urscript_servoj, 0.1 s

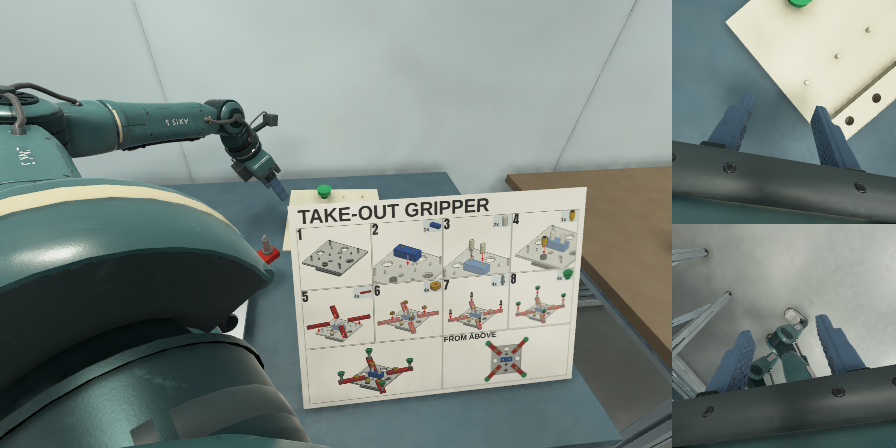R joints 102 97 -98 124 -89 94 -110, 309 -421 167, 0 0 -100, -68 -73 0, 60. L joints 73 97 -89 80 -75 52 -23, 387 643 96, 40 -2 -92, -2 -100 1, 56. Torso joints 407. Base. Head 50 40. Camera 84 65 524, 49 59 -64, 76 -64 0
servoj([1.7768, 1.6914, -1.7145, 2.1634, -1.5612, 1.6334, -1.9215]) # right
rq_move(115) # right
servoj([1.2705, 1.6880, -1.5615, 1.3910, -1.3087, 0.9111, -0.4050]) # left
rq_move(124) # left
set_torso([0.407])
set_base([0.000, 0.000, 0.0000])
set_head([0.8710, 0.6986])

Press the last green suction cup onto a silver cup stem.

servoj([1.2460, 1.5114, -1.5211, 1.2903, -1.5062, 0.8838, -0.0051]) # left
set_base([0.000, 0.000, 0.0004])
